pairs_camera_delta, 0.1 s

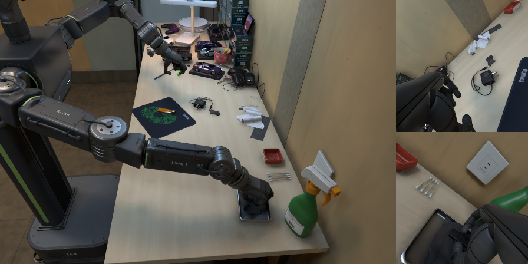R 180 205 816, 14 77 63, 98 -2 -19, 10, tips 15 23 91, 15 53 92, 5 38 52, -9 36 47, -18 35 43. L -98 -248 1181, -1 76 65, -100 4 -6, 20, tips 13 -16 91, 14 -62 92, 5 -36 62, -8 -34 55, -18 -33 50. Camera 696, 0 -77 -64

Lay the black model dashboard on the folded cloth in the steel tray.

R: position x=+0 y=+0 z=+0 grip=-10 thumb thumb_x=+0 thumb_y=+7 thumb_z=-3 index index_x=+1 index_y=-8 index_z=-4 middle middle_x=+0 middle_y=+0 middle_z=+1 ring ring_x=+0 ring_y=-1 ring_z=+0 little little_x=+0 little_y=+0 little_z=+0 | L: position x=+0 y=+0 z=+0 grip=+1 thumb thumb_x=+0 thumb_y=+0 thumb_z=+0 index index_x=+0 index_y=+0 index_z=+0 middle middle_x=+0 middle_y=+0 middle_z=+0 ring ring_x=+0 ring_y=+0 ring_z=+0 little little_x=+0 little_y=+0 little_z=+0
